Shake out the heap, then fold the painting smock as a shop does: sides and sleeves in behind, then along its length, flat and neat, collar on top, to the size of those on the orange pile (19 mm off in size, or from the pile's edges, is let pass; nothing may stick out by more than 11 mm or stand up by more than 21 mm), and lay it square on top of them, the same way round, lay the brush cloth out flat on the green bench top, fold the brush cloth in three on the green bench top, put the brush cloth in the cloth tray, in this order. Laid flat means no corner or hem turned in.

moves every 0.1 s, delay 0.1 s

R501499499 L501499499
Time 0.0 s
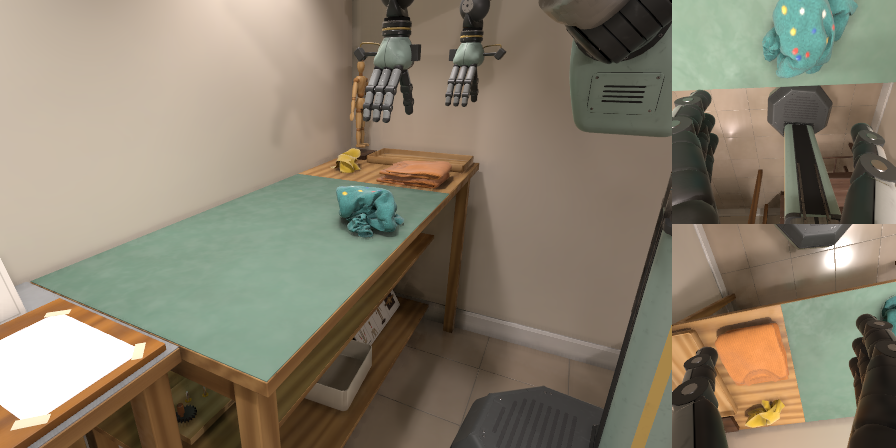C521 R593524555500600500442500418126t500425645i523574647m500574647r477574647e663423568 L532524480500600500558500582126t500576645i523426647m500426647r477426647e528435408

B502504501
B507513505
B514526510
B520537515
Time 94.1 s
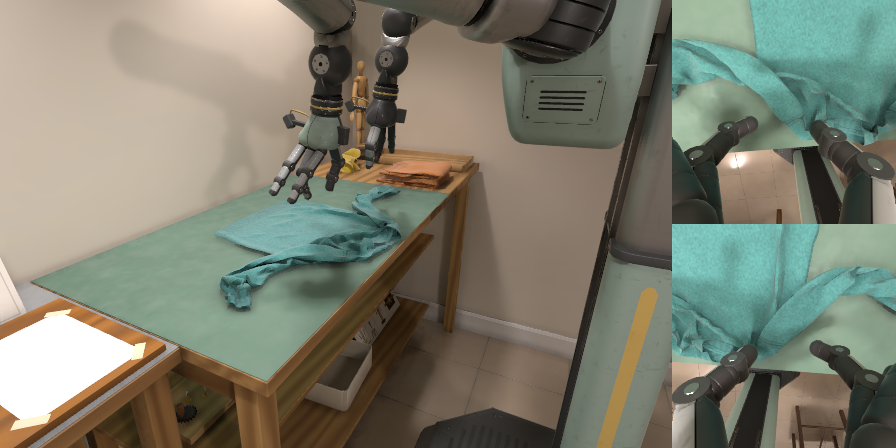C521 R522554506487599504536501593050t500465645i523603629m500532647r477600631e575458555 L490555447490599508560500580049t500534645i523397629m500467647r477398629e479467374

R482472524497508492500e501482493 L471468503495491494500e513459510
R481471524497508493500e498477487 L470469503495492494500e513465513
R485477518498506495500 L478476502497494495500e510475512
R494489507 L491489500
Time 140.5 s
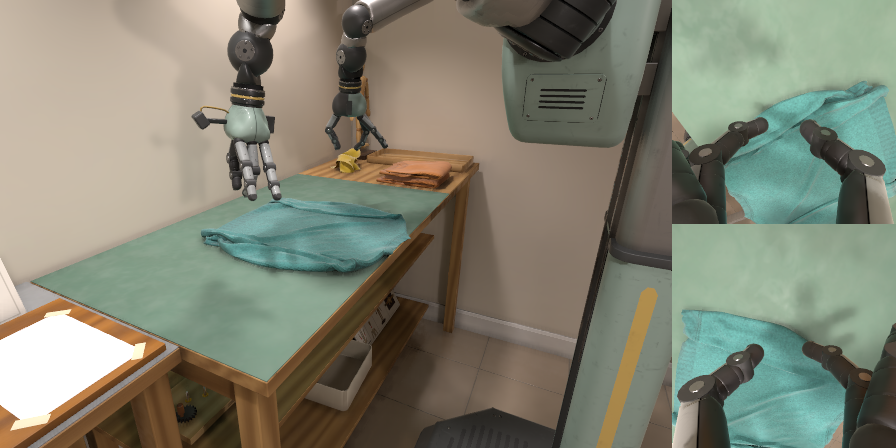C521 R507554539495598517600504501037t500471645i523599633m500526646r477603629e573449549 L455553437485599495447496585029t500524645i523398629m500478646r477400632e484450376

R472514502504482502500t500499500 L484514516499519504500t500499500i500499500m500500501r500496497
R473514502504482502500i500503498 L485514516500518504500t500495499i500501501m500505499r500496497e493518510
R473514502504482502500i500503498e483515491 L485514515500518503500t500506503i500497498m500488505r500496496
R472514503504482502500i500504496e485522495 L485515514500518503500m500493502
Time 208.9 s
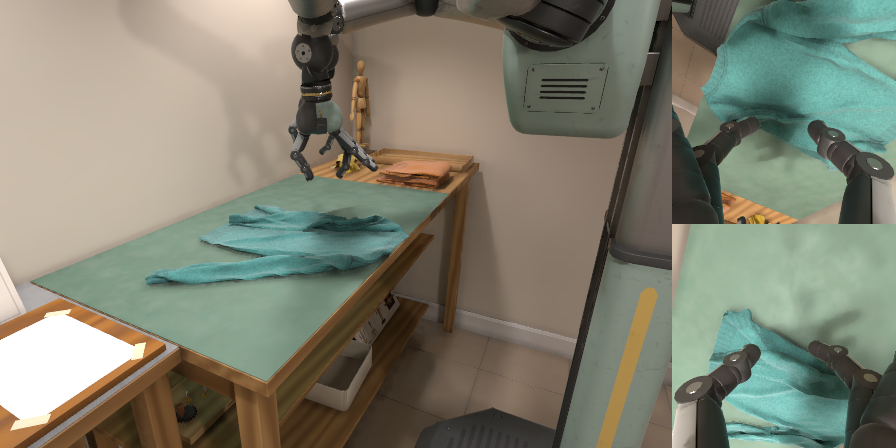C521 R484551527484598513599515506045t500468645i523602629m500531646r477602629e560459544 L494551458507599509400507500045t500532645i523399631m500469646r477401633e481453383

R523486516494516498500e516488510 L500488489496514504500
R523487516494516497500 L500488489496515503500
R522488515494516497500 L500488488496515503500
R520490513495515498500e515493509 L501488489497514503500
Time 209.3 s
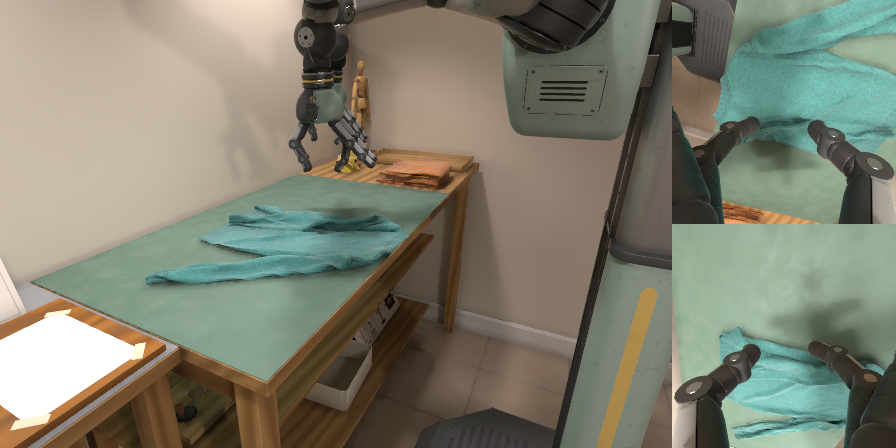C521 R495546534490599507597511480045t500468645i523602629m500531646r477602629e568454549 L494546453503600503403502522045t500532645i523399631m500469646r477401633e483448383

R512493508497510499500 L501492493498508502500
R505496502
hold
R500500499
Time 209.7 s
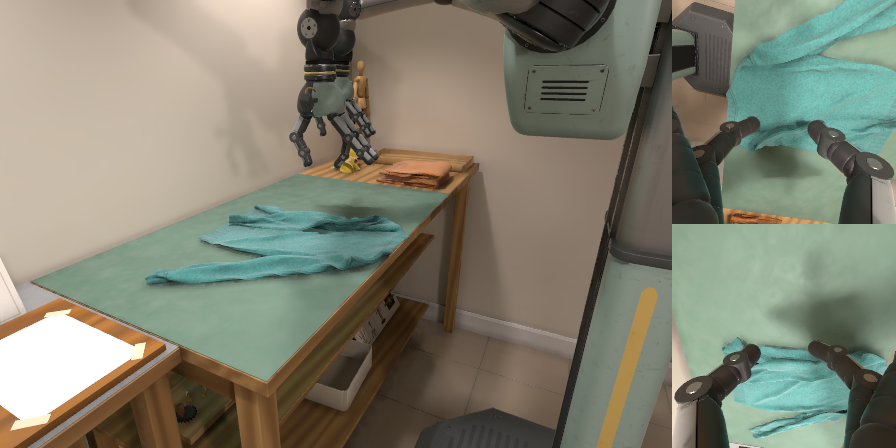C521 R499544537492600504594509467045t500468645i523602629m500531646r477602629e573452552 L494544451501600500405501532045t500532645i523399631m500469646r477401633e485444382

hold
hold
hold
R501499498
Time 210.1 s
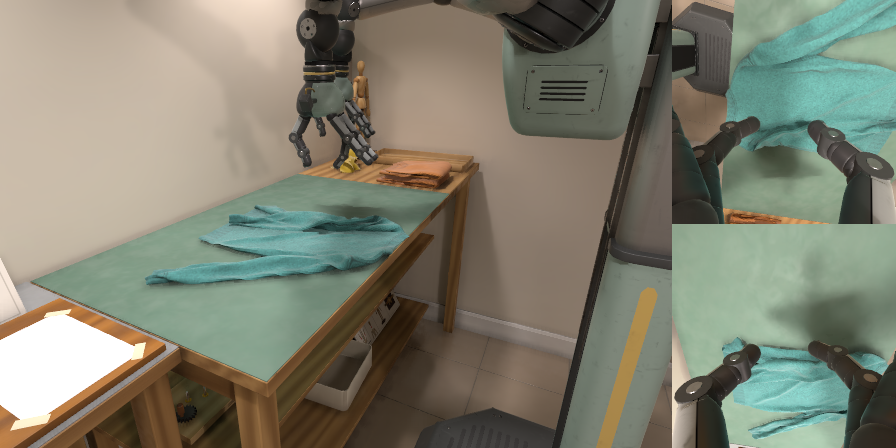C521 R499544537492600504594509468045t500468645i523602629m500531646r477602629e573452552 L494544451501600500405501532045t500532645i523399631m500469646r477401633e485444382

hold
hold
hold
R494506498502493500500t500503500m500497500 L507505507500493501500t500497500i500498498m500503500
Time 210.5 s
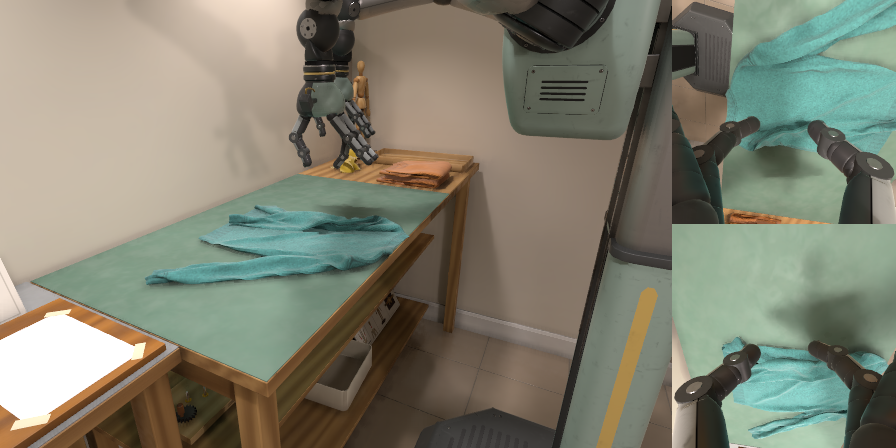C521 R499544537492600504594509468045t500468645i523602629m500531646r477602629e573452552 L494544451501600500405501532045t500532645i523399631m500469646r477401633e485444382

R486512496504486500500t500505500m500493500 L513512514500485501500t500495500m500505500
R483515496504484501500m500495500 L514515517500483500500
R484515496504484501500t500505500m500495500 L513515517500482500500t500495500m500505500
R485515495505484501500t500505500m500495500 L514515517500482500500t500495500m500505500e499510524
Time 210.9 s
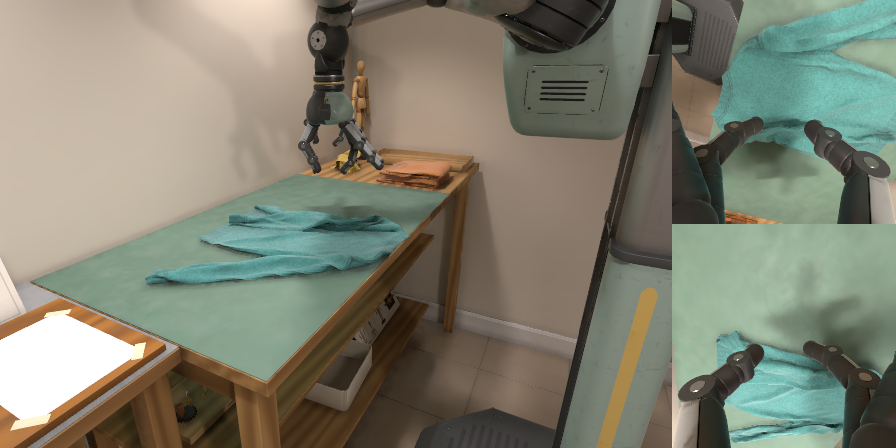C521 R492549536490599507599511487036t500472645i523602629m500526646r477602629e568454549 L498549457500600500401500511037t500528645i523400632m500474646r477401633e484447389

R484516495505484501500t500505500 L516515517501483500500
R485515495505484501500t500506498i500499501m500490497r500499501 L515515516501483500500m500504499r500496497
R485515495504484501500t500501500i500500499m500499500r500501500 L515515516500482500500t500490497i500500499m500515495r500499499
R484516495504484501500t500503499i500499500m500496499r500500501 L514515516500482500500t500498500i500497497m500501500r500497497
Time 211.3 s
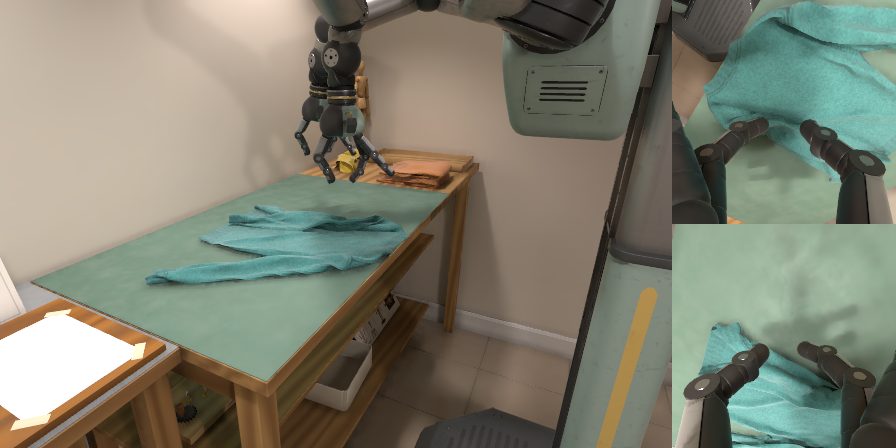C521 R486556534488599511599511510026t500477645i523602629m500520646r477602629e561457544 L504555464501600500401501488029t500525645i523400632m500478646r477401632e483452400

R484516496505484501500t500508498i500496503m500490497r500495504 L515514516500483500500t500494499i500498498m500507499r500499499
R485515496505484501500t500500501i500501499m500502501r500499500 L514514516501483500500t500502502i500498498m500494503r500498498
R485514496504484501500i500501500r500502499 L514515516501483500500t500502501i500497498
R485514496504484501500e487507487 L514515517500483500500r500499499
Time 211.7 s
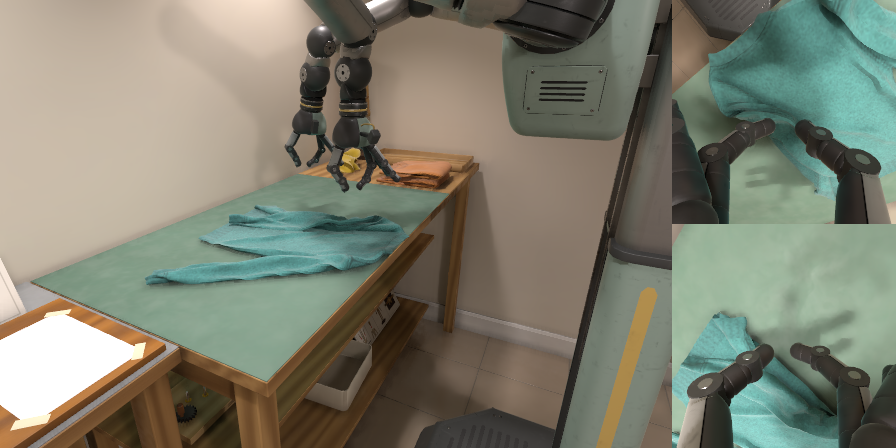C521 R477564532484598515592510538017t500481644i523600630m500515645r477600631e555460539 L510563472501600500409501458020t500520644i523402634m500483646r477398630e484459410

R485515495505484502500i500501499 L514515517500482500500
R485516494505484502500e489515489 L514514517500482500500i500497497
R486516494504485501500 L514513517500483500500m500499500
R485514495504484501500e490519490 L514513517501483500500e508513520
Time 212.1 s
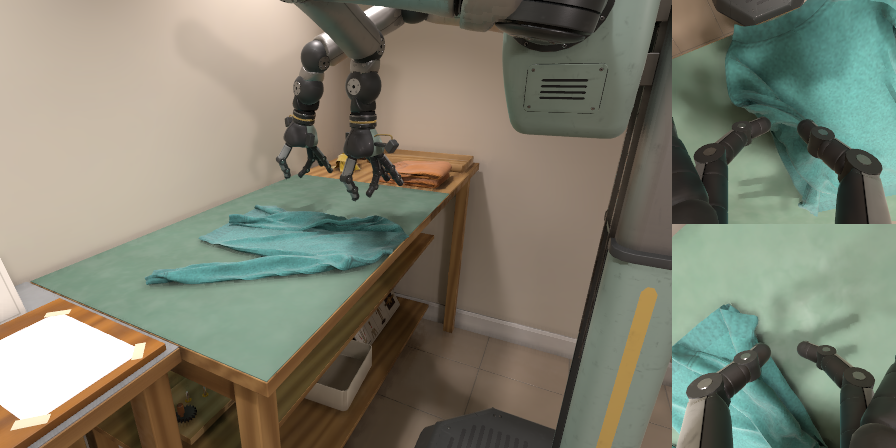C521 R470571530478596516580508560025t500478645i523602630m500520646r477603629e550464534 L516570480501600500424500435025t500522645i523399630m500480647r477398629e486466419

R484514495505484501500 L514513516501482500500
R484515496505484501500e491522490 L514514516500483500500
R483515496504484501500e493524492 L515515515500483500500
R485516497504484501500e493523491 L515515515500482501500
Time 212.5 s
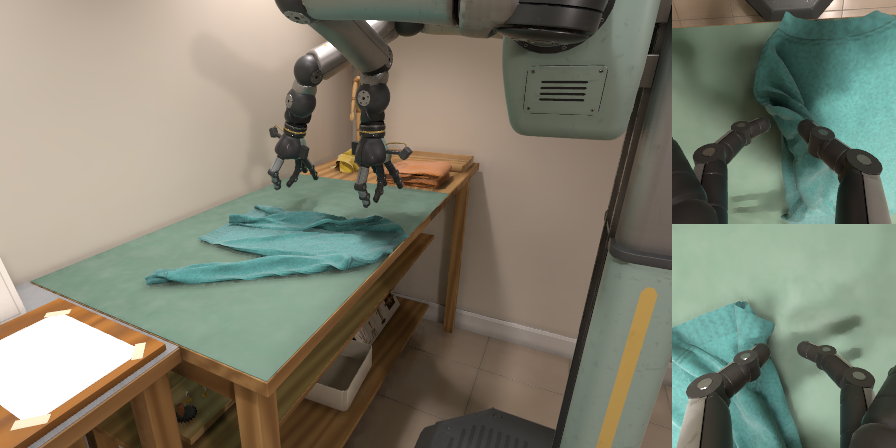C521 R463577529474595517565504576025t500478645i523602629m500520646r477603629e546472529 L521575487501600500441500419025t500522645i523398629m500479647r477398629e490472428

R487515497504485501500 L513513514501484501500
R493509498503491501500 L508508507501490500500
L503502501
R501498498
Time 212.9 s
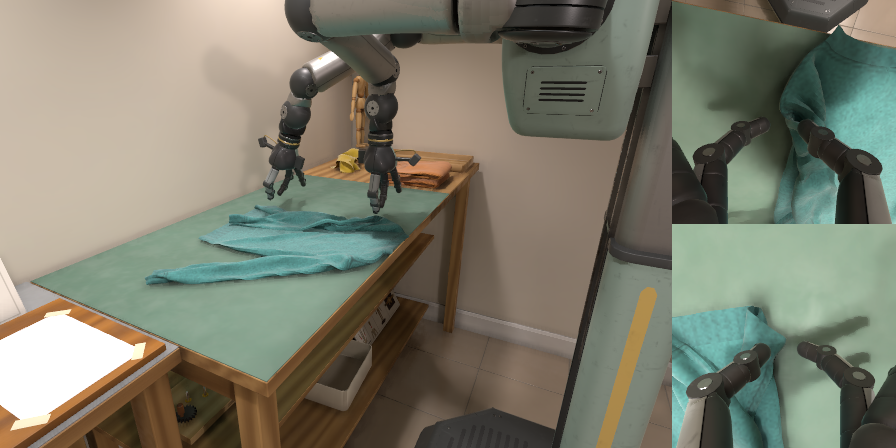C521 R457584528470594516548500588025t500478645i523602629m500520646r477603629e544478526 L526581493500600500462500408025t500522645i523398629m500479647r477398629e494478434

hold
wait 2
L500499499
L500499498
hold
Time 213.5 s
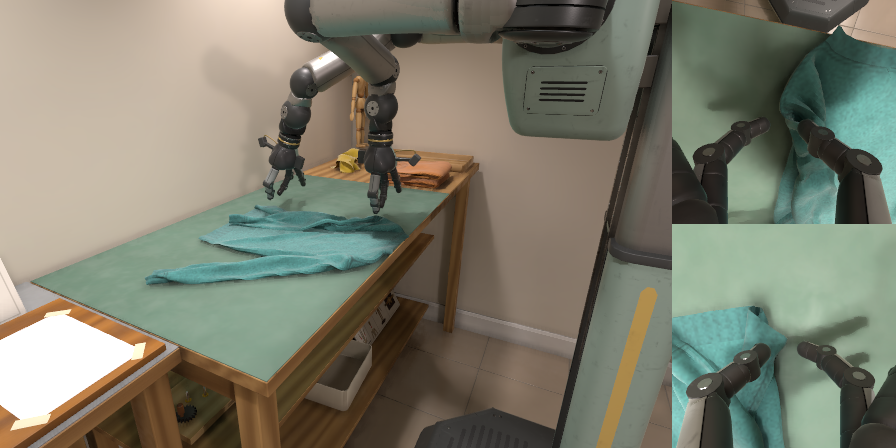C521 R457583528470594516548500588025t500478645i523602629m500520646r477603629e544478526 L526581493500600501461501408025t500522645i523398629m500479647r477398629e494479434

hold
hold
R501504499 L501505499
R500509498 L501511498
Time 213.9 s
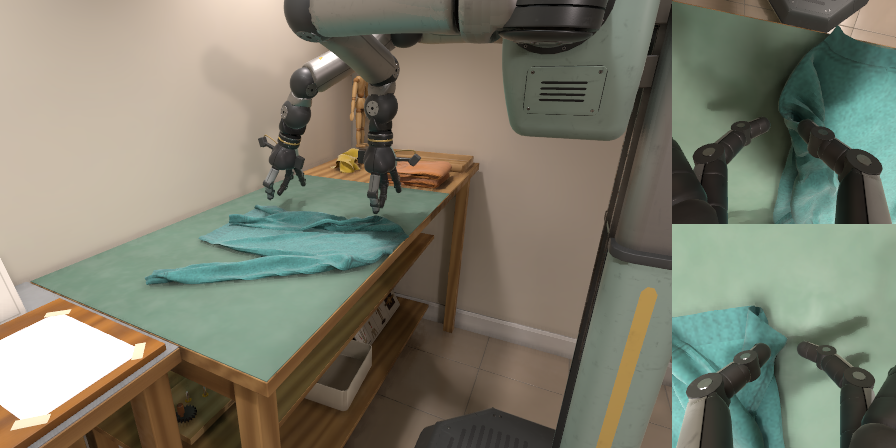C521 R457583528470594516548500588025t500478645i523602629m500520646r477603629e544478526 L526581493500600501461501408025t500522645i523398629m500479647r477398629e494479434

R499511497 L501513498
R498510497e497517494 L501513498
R498511496 L501513498
R499510497 L501511499
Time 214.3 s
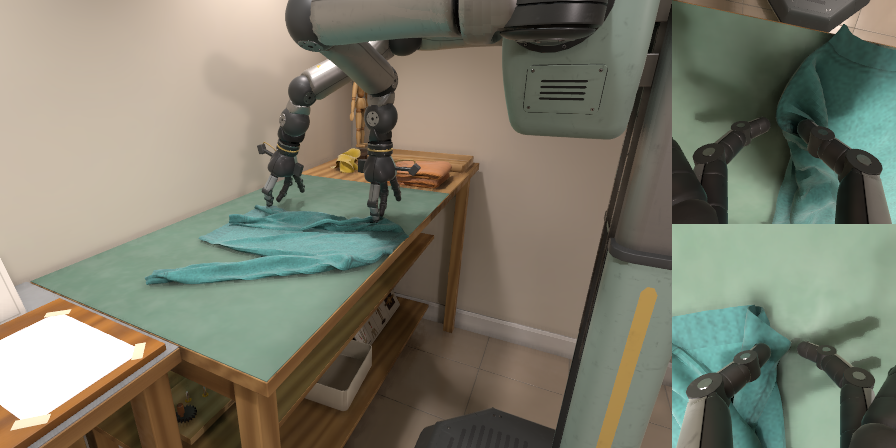C521 R456589527470594516548500588025t500478645i523602629m500520646r477603629e543483525 L526587492500600500461501408025t500522645i523398629m500479647r477398629e494482434

R500506497e500512496 L501507498
R501501499
Rt500499500
L501499500t500501500
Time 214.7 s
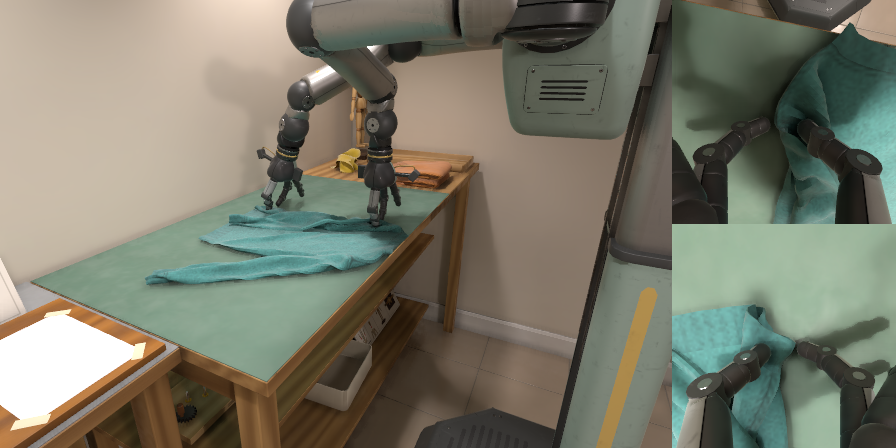C521 R455591527470594516548500588025t500478645i523602629m500520646r477603629e543487524 L526590492500600501461501408025t500522645i523398629m500479647r477398629e494484435

Rt500502500m500499500 Lt500499500m500502500
Rt500505500m500495500 Lt500495500m500505500
Lm500505500
Rt500505500m500495500 Lm500506500
Rt500505500m500495500 Lt500495500m500506500
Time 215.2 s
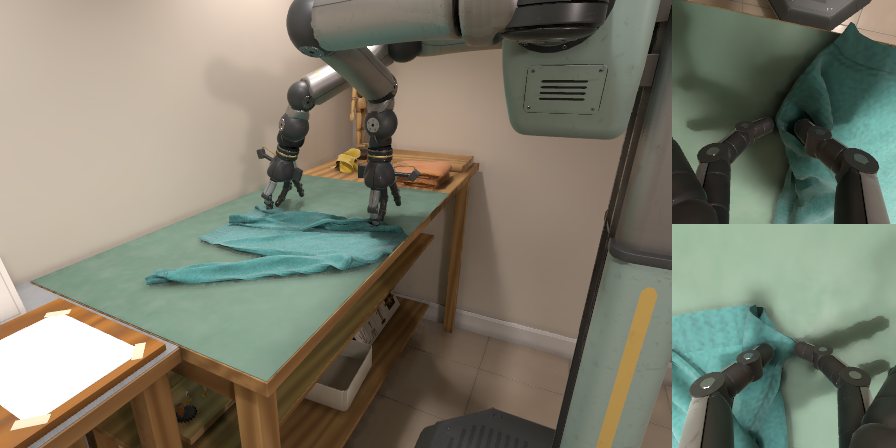C521 R455591527470594516548500588018t500481645i523602629m500516647r477603629e543487524 L526590492500600501461501408018t500519645i523398629m500483647r477398629e494484435

Rt500505500m500495500 Lt500495500m500506500
Rt500505500m500495500 Lm500506500
Rt500505500m500495500 Lt500495500m500506500
Rt500505500m500495500 Lt500495500m500506500
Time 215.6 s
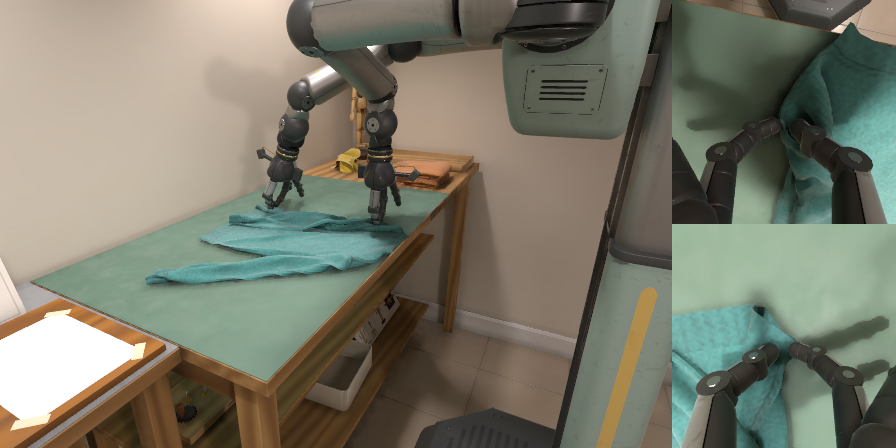C521 R455591527470594516548500588007t500486645i523602629m500511647r477603629e543487524 L526590492500600501461501408007t500514645i523398629m500490647r477398629e494484435

Rt500505500m500495500 Lm500506499
Rt500505500m500495500 Lt500495500m500506499
Rt500505500m500495500 Lt500495500m500507499
Rt500505500m500494500 Lt500494500
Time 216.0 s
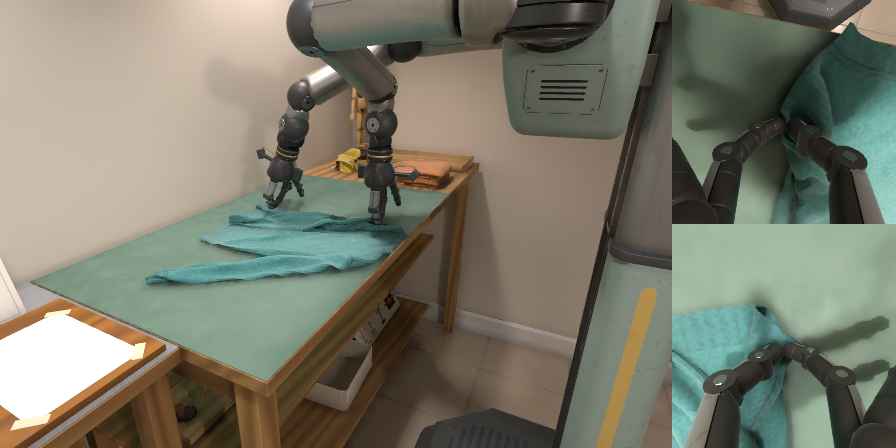C521 R455591527470594516548500588000t500491645i523602629m500507647r477603629e543487524 L526590492500600501461501408000t500511646i523398629m500493648r477398629e494484435

Rt500506499m500494499 Lt500493497m500511495
Rt500503499m500496498 Lt500481490i500505504m500529483r500505504
Rt500514494i500498502m500479489r500497503 Lt500471482i500506505m500542469r500506505
Rt500524486i500496503m500464476r500494505 Lt500468480i500506505m500546464r500506505
Rt500530480i500494505m500456465r500494505 Li500506505r500506505
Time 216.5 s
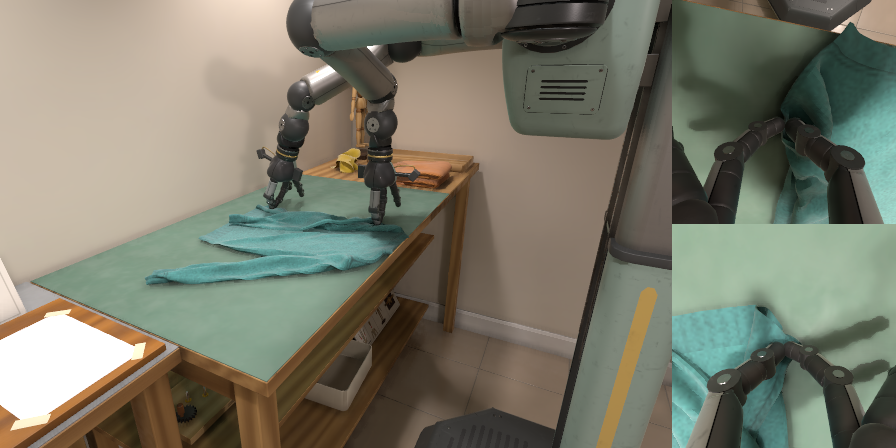C521 R455591527470594516548500588000t500493646i523602629m500506648r477602629e543487524 L526590492500600501461501408000t500510646i523401632m500493648r477401632e494484435

Ri500494505r500494505 Li500506505r500506505
Ri500494505r500494505 Li500507505m500545465r500507505
Ri500493505r500493505 Li500507504r500507504
Ri500493504r500493505 Li500506504r500506504
